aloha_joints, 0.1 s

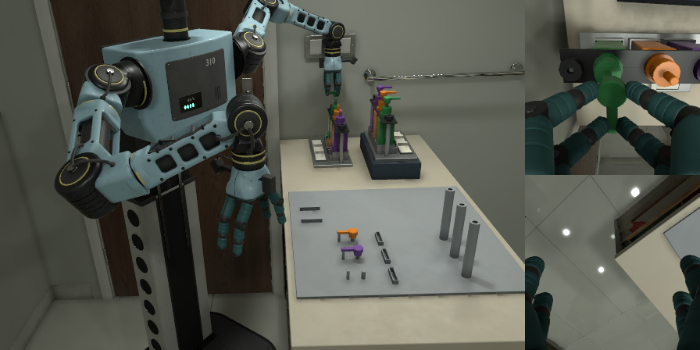R joints 55 45 -44 104 70 -114 -45, 470 -230 247, 0 0 -100, 0 100 0, 112, tips 19 -66 131, 19 66 131, -19 66 131, -19 -66 131. L joints 53 131 -93 76 124 -67 66, 62 726 226, 1 -1 -100, 62 -79 1, 18, tips 19 17 130, 19 -18 130, -19 -10 131, -19 10 130. Torso joints 789. Base. Camera 980 -804 720, -58 69 -43, 78 63 -4
[0.922, 2.279, -1.618, 1.329, 2.158, -1.173, 1.152, 0.16, 0.019, 0.017, 0.130, 0.019, -0.018, 0.130, -0.019, -0.010, 0.131, -0.019, 0.010, 0.130, 0.960, 0.777, -0.765, 1.821, 1.217, -1.987, -0.777, 1.00, 0.019, -0.066, 0.131, 0.019, 0.066, 0.131, -0.019, 0.066, 0.131, -0.019, -0.066, 0.131, 0.789, 0.000, 0.000, 0.000]

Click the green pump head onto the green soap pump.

[0.925, 2.268, -1.629, 1.309, 2.152, -1.166, 1.143, 0.03, 0.019, -0.002, 0.122, 0.019, 0.011, 0.115, -0.019, 0.020, 0.113, -0.019, -0.018, 0.113, 0.960, 0.779, -0.764, 1.822, 1.217, -1.987, -0.778, 1.00, 0.019, -0.066, 0.131, 0.019, 0.066, 0.131, -0.019, 0.066, 0.131, -0.019, -0.066, 0.131, 0.789, 0.000, 0.000, 0.000]
